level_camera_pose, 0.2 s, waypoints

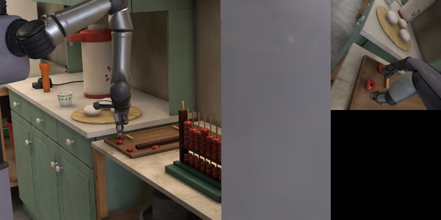R -181 574 1909, 0 100 0, -5 0 100, 40, tips 13 13 105, 20 66 105, 5 66 106, -8 33 55. Base. Camera 628, -1 25 97, 100 3 0
R455643727500600500495500600040t500500500i500500500m500500500r500500500 B500500500

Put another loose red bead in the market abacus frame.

R455645727500600500495500600040
